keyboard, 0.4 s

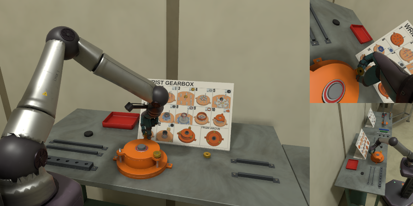R -39 499 913, 0 100 0, -28 0 96, 21, tips 14 28 124, 24 64 125, 6 64 125, -9 40 59, -21 41 54. Base. Camera 586, -1 36 93, 100 1 0

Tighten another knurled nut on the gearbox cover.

> s1 e19 z7 thumb -4 -21 5 index 1 11 2 middle 0 11 3 ring 0 0 2 little 0 0 1
